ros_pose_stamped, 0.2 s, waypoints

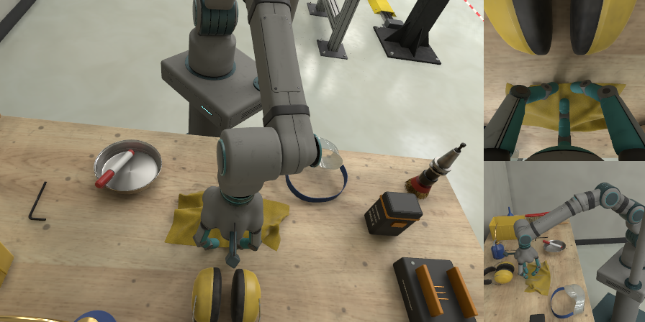R 418 497 19, 0 0 -100, 26 -97 0, 29, tips 0 -24 179, 21 12 178, -21 13 179. Camera 666 662 654, -52 -36 -78, -70 70 15
pose: {position: {x: 0.4176, y: 0.4966, z: 0.0191}, orientation: {x: 0.991, y: 0.130, z: 0.000, w: 0.001}}
gripper: {position: 0.0289}
thumb: {thumb_x: 0.0000, thumb_y: -0.0237, thumb_z: 0.1786}
index: {index_x: 0.0212, index_y: 0.0121, index_z: 0.1784}
middle: {middle_x: -0.0213, middle_y: 0.0125, middle_z: 0.1787}

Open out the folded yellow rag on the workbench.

pose: {position: {x: 0.4175, y: 0.4963, z: 0.0189}, orientation: {x: 0.992, y: 0.130, z: -0.001, w: 0.003}}
gripper: {position: 0.0294}
thumb: {thumb_x: 0.0000, thumb_y: -0.0241, thumb_z: 0.1796}
index: {index_x: 0.0216, index_y: 0.0122, index_z: 0.1786}
middle: {middle_x: -0.0203, middle_y: 0.0115, middle_z: 0.1787}
